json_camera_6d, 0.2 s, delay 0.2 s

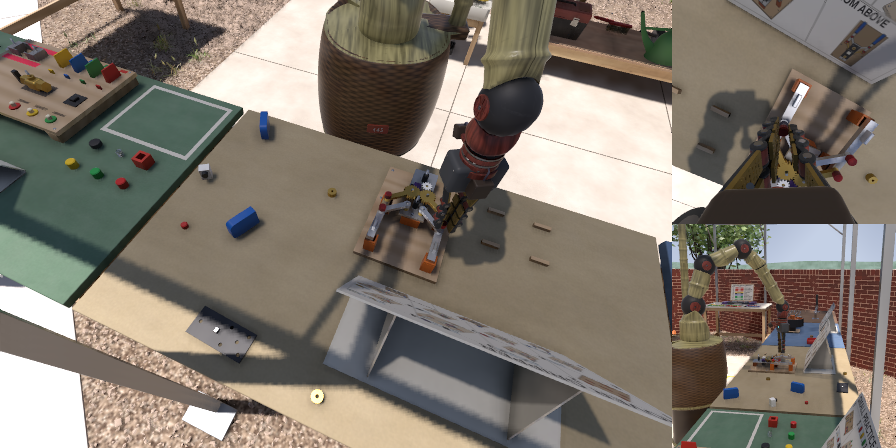R 225 -8 683, -3 55 83, -99 9 -10, 13. Base. Camera 1501, 4 -55 -83
{"arm": {"position": [0.225, -0.008, 0.683], "rotation": [0.129, 0.828, -0.546, -0.991, 0.088, -0.100], "gripper": 0.013}, "base": [0.000, 0.000, 0.000]}

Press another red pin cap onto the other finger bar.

{"arm": {"position": [0.224, -0.004, 0.688], "rotation": [0.129, 0.828, -0.546, -0.991, 0.088, -0.100], "gripper": 0.000}, "base": [0.000, 0.000, 0.000]}
